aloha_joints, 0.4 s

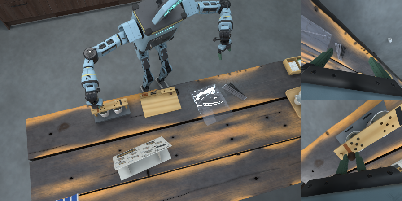R joints 71 91 -58 72 92 -86 15, 344 -713 975, -1 0 -100, 56 83 0, 23. L joints 65 76 -45 122 67 -86 57, 445 404 997, 33 8 -94, -26 96 -1, 110. Torso joints 470. Base. Camera 1168 -717 2741, -35 20 -92, 50 87 0
[1.139, 1.319, -0.787, 2.132, 1.164, -1.510, 0.993, 1.00, 1.232, 1.582, -1.010, 1.251, 1.605, -1.494, 0.265, 0.21, 0.470, 0.000, 0.000, 0.000]

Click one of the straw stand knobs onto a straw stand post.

[1.139, 1.319, -0.787, 2.131, 1.164, -1.510, 0.993, 1.00, 1.213, 1.560, -1.010, 1.085, 1.615, -1.477, 0.185, 0.12, 0.470, 0.000, 0.000, 0.000]
